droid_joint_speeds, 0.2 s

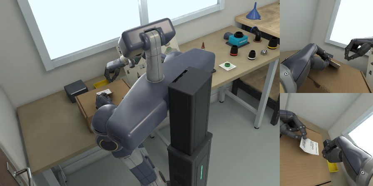R joints 64 65 -65 114 77 -66 -2, 480 -154 1015, 22 21 -95, 70 65 31, 0, tips 15 43 124, 24 51 125, 6 52 125, -10 41 61, -21 40 55. L joints 32 -24 -69 121 -59 -22 85, 429 -53 992, 66 -66 -36, -73 -47 -49, 0, tips 14 -44 123, 23 -50 125, 6 -54 125, -10 -43 55, -22 -42 51. Torso joints 531. Base. Camera -434 565 1807, 55 -56 -62, -77 -63 -11

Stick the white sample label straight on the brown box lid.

[-0.24, 0.01, -0.12, -0.07, -0.24, 0.13, 0.19, 1.00, 0.000, 0.000, 0.000, 0.000, 0.000, 0.000, 0.000, 0.000, 0.000, 0.000, 0.000, 0.000, 0.000, 0.000, 0.000, 0.07, 0.00, -0.09, 0.01, 0.05, -0.09, 0.01, 1.00, 0.000, 0.000, 0.000, 0.000, 0.000, 0.000, 0.000, 0.000, 0.000, 0.000, 0.000, 0.000, 0.000, 0.000, 0.000, -0.001, 0.000, 0.000, 0.00]
